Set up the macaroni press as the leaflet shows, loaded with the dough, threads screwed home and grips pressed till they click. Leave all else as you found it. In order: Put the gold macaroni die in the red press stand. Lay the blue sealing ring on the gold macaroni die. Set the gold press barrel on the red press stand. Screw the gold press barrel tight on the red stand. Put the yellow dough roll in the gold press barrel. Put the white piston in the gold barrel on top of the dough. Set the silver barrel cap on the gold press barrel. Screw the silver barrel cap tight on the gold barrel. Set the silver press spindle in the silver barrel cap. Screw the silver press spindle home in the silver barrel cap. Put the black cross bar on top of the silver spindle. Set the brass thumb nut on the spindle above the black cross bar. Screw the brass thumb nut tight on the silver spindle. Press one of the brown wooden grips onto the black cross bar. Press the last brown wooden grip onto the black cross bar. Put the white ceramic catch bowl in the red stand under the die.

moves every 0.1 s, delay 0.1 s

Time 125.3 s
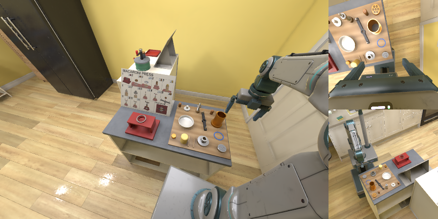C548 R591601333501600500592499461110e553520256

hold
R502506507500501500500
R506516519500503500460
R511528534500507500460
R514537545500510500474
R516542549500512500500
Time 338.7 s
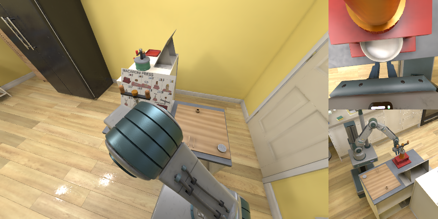C548 R457659334507598520596499471020e493541272

R505500518
R504500513
R503500508
R502500505
R501500503
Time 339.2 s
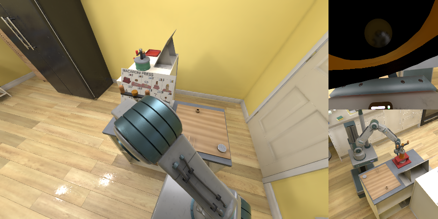C548 R459659342507598520596499471020e493543277

hold
hold
hold
R494492488
R488483477
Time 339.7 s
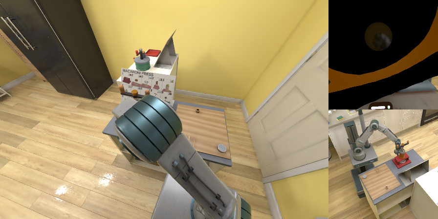C548 R459659343507598520596499471020e493543278

R481470474499500501500
R477462480498500501540
R477459487497500501500
R480461491496500501500
R486468495496500501500
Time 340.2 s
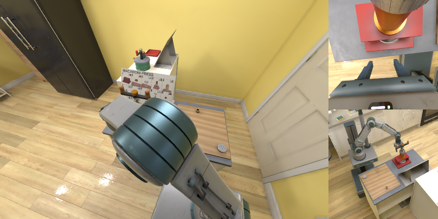C548 R449641332505598517596500471060e497537270

R490477497495500501500
R493485497494500501500
R495491497494500502500
R497496498495500502500
hold
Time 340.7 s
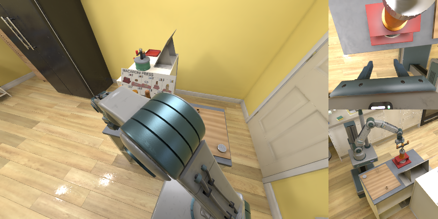C548 R444632330503600508596500471060e500536271

R500500500
hold
hold
hold
hold
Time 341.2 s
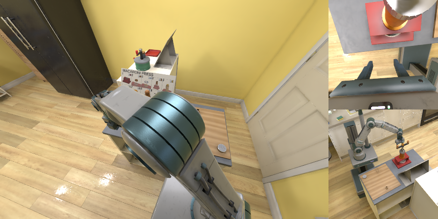C548 R444632330502600506596500471060e500536272

hold
hold
hold
hold
hold
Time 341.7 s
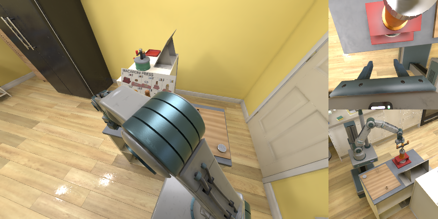C548 R444632330502600506596500471060e500536272

done
